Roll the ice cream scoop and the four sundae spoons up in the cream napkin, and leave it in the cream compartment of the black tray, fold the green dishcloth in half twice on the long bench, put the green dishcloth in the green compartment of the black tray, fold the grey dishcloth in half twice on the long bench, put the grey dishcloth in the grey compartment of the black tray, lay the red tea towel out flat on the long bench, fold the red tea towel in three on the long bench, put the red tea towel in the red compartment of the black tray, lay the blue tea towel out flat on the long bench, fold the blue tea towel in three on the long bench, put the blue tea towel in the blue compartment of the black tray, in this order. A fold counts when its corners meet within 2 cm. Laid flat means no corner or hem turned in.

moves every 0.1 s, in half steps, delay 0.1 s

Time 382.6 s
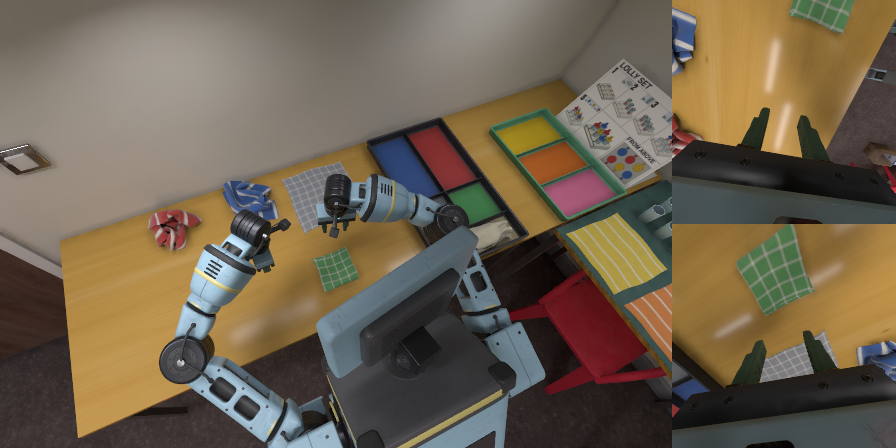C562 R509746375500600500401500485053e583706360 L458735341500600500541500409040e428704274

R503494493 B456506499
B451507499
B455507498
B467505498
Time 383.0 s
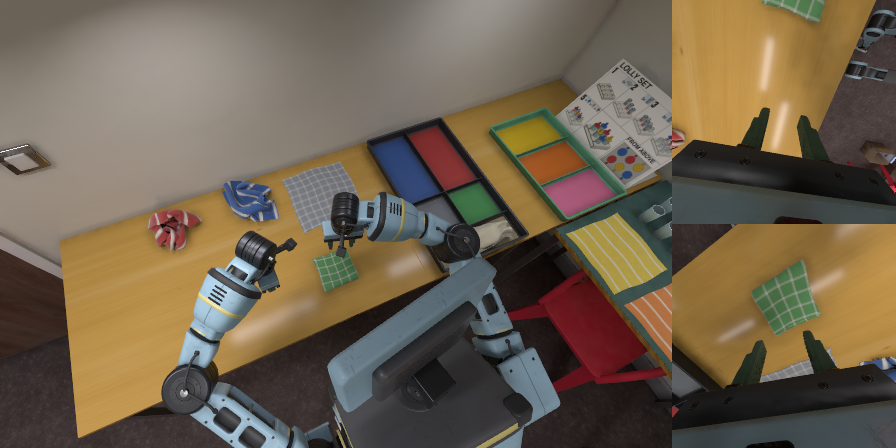C562 R514745358500600500401500485053e588706343 L464735324500600500540500408040e433704258

B484503499
hold
hold
hold
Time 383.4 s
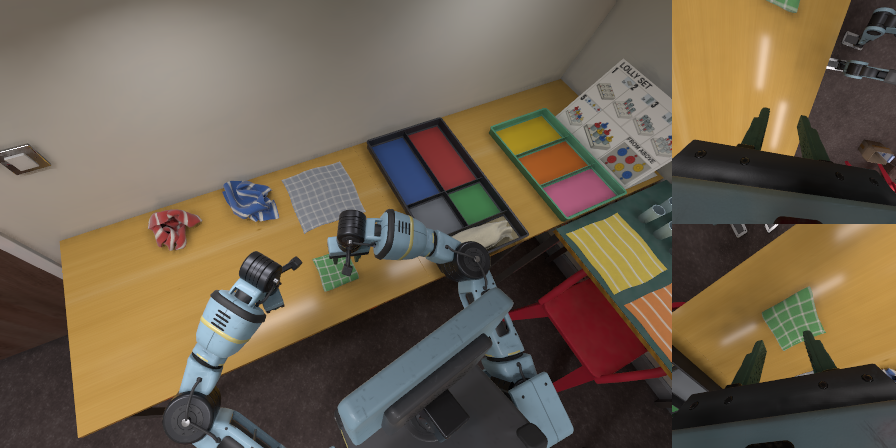C562 R517745349500600500401500485053e591706334 L466735315500600500540500408040e435704250

hold
hold
hold
hold
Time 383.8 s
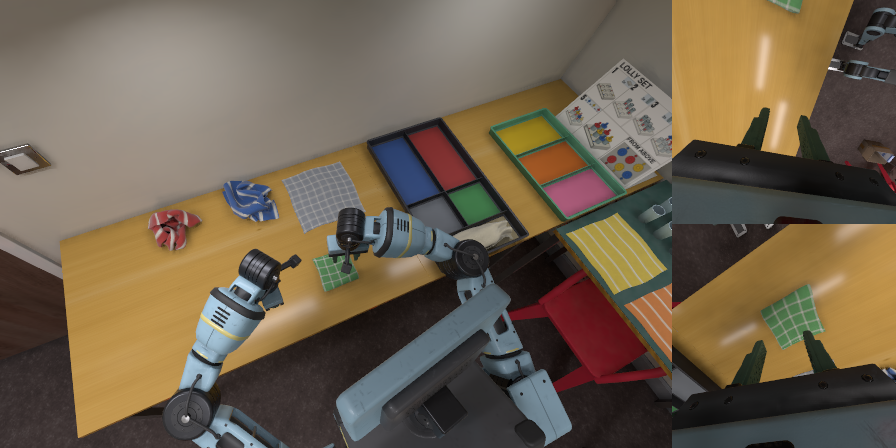C562 R517745350500600500401500485053e591706335 L466735316500600500540500408040e435704250

R497510503500496500500
R494522504500492500500
R492538505500490500500
R489546506500486500500
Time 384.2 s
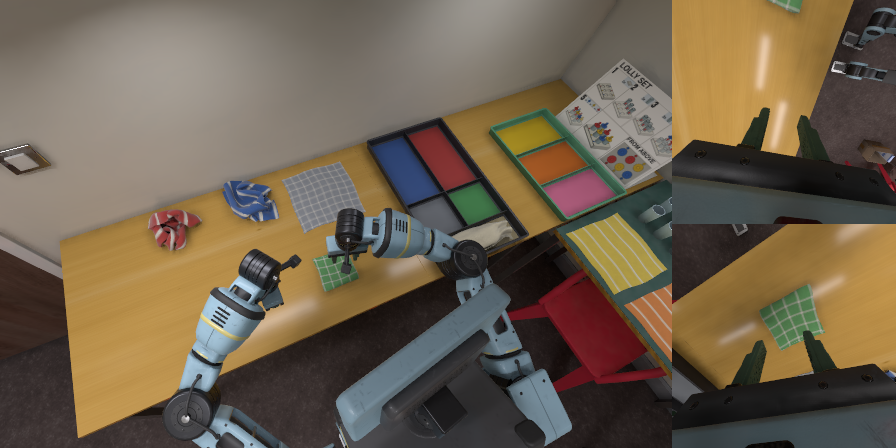C562 R516747350500600500402500482053e590707335 L466735316500600500540500408040e435704250

R488548508500484500500
R490548509500484500500
R492548510500484500500
R491550507500486500500
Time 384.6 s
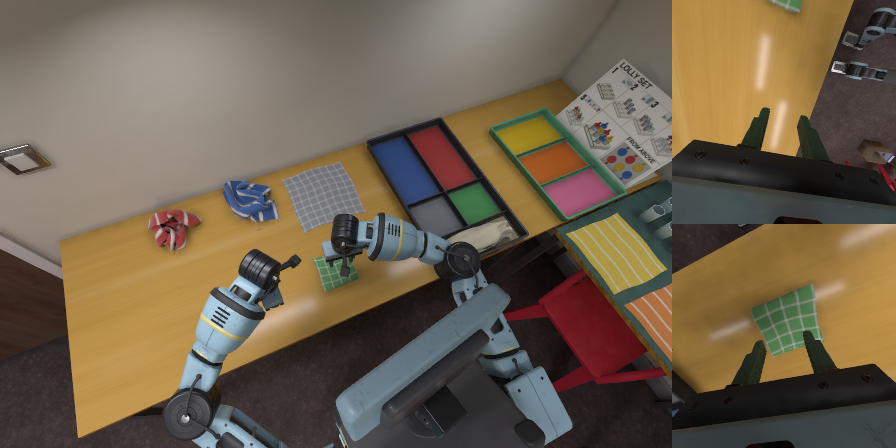C562 R514758352500600500404500471053e589713335 L466735316500600500540500408040e435704250

R489550506502486501500
R489550506502486501500
R489548506500490500500
R493548508
